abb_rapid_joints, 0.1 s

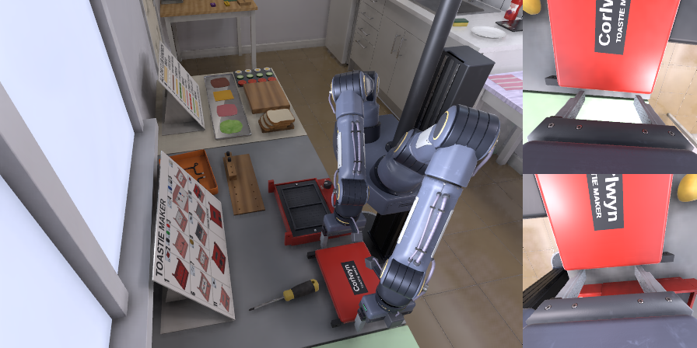R joints -57 81 10 57 -22 62 -16, 317 313 846, 0 0 -100, 100 0 0, 90. L joints 46 29 -10 95 -11 41 -136, 313 563 851, 0 0 -100, -100 -1 0, 90. Torso joints 524. Base. Camera 662 840 1691, -14 -71 -69, -98 20 -1
T_ROB_R: MoveAbsJ [-57.3,81.5,9.7,56.9,-22.3,61.6,-15.7], vmax, fine, tool0;
T_ROB_R: g_MoveTo 90.1;
T_ROB_L: MoveAbsJ [45.8,28.8,-10.0,95.1,-10.9,40.6,-136.2], vmax, fine, tool0;
T_ROB_L: g_MoveTo 90.3;
Set_torso [524.2];
Set_base [0.0,0.0,0.0];

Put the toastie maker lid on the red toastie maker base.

T_ROB_R: MoveAbsJ [-57.3,81.6,9.7,57.1,-22.4,61.3,-15.7], vmax, fine, tool0;
T_ROB_L: MoveAbsJ [46.0,29.7,-9.9,95.1,-10.9,39.5,-136.0], vmax, fine, tool0;
Set_base [-0.1,-0.1,0.0];
